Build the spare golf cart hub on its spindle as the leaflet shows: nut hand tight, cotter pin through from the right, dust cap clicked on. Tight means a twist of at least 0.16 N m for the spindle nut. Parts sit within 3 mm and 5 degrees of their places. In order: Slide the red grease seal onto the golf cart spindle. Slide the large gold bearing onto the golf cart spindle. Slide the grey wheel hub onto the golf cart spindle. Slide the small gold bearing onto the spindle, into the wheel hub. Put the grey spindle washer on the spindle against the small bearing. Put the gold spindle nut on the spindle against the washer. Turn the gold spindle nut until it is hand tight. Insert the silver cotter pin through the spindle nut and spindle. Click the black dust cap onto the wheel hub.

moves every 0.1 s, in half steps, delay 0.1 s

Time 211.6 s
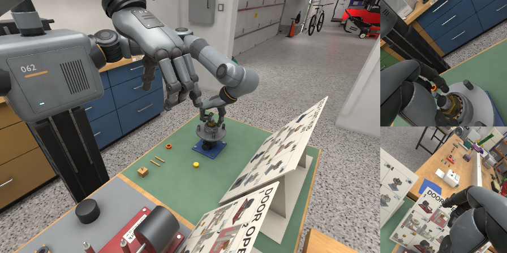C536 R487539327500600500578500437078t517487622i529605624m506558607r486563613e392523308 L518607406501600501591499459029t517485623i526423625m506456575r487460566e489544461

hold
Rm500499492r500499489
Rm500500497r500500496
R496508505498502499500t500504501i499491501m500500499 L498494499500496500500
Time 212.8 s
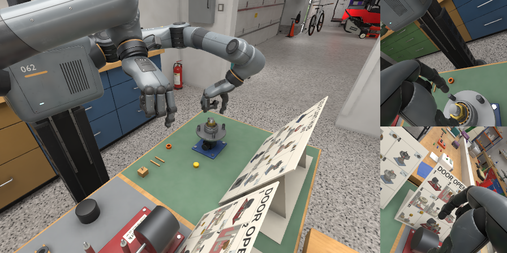C536 R477564344494599486566494425031t517512623i526575625m506544575r487540567e395526310 L520594407501600502600499500029t517485623i526423625m506456575r487460566e487539467

R470578555487516506500t500508500i500495500e534462552 L524496520500462500500
R470578555487516506500t500508500i500496500e540466563 L526496521500462500500
R472578556487516506500t500499500i500496499e543470572 L527498519498464499500
R470580555489516506500t501508499i499487497m500500498r500501498e545478582 L525498518498464499500
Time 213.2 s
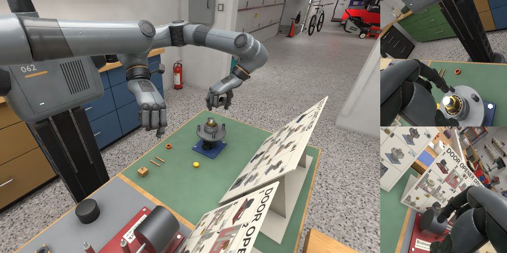C536 R470582356488596477557488419018t517522624i525568625m506544575r487540567e402518321 L526593411500600501596499528029t517485623i526423625m506456575r487460566e486538471

R470578555489516506500t500502500i500499500m500500499r500501500e545486588 L525496518500462500500
R473578554487516506500t500506499i500496499e545512584 L525498518500462500500
R471578553487514506500t499500501i500506502m500500501r500500501e544540575 L525500518500464500500
R472574549489514506500e537546566 L525498518498464499500
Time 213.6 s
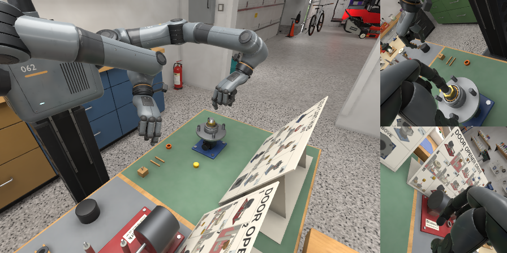C536 R464599368480593469547482414011t517526623i525563624m506544574r487541566e412516340 L531593415500600501584499554029t517485623i526423625m506456575r487460566e484537475

R475562536492512503500e525530561 L526496516498464499500
R479554520495508502500i500502500e516524543 L525496518500464500500
R484544502497502501500 L525496518500462500500
R488534493 L524496516498464499500
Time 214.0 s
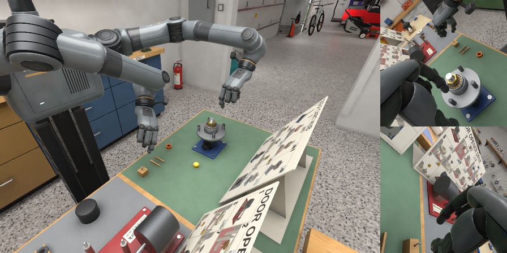C536 R459613375475590465541478412014t517525624i525567625m506544575r487541567e418524353 L537592419500600501566500575029t517485623i526423625m506456575r487460566e483535479

R494518493 L522498515498466499500
L520498514500470500500
L515498512500478500500
L510498508500484500500
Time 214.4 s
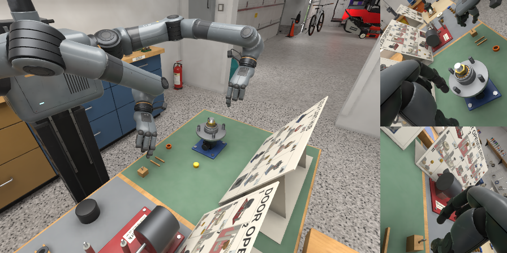C536 R458616374475590465542478412014t517525624i525567625m506544575r487541567e419526352 L542592423499600500544500590029t517485623i526423625m506456575r487460566e480534484

hold
L500500500
hold
hold
